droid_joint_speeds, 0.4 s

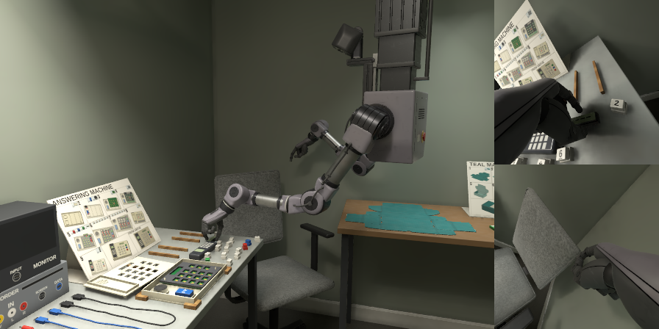R joints 34 28 98 28 -94 4, 592 -425 258, 0 0 -100, 100 0 0, 0, tips 33 78 94, 26 110 121, 5 40 64, -11 37 59, -27 36 54. L joints 27 2 65 -22 -59 39, 633 348 20, 4 2 -100, -83 -55 -5, 14, tips 15 -27 124, 22 -67 126, 5 -44 74, -11 -40 66, -27 -38 60. Torso joints 618. Base. Camera -322 1513 543, 55 -82 -14, -83 -55 -1

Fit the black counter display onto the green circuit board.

[0.00, 0.00, 0.00, 0.00, 0.00, 0.00, 1.00, 0.000, 0.000, 0.000, 0.000, 0.000, 0.000, 0.000, 0.000, 0.000, 0.000, 0.000, 0.000, 0.000, 0.000, 0.000, 0.00, 0.00, 0.00, 0.00, 0.00, 0.00, 0.97, 0.000, -0.015, 0.000, -0.001, 0.021, 0.000, 0.000, 0.000, 0.000, 0.000, 0.000, 0.000, 0.000, 0.000, 0.000, 0.000, 0.000, 0.000, 0.000]
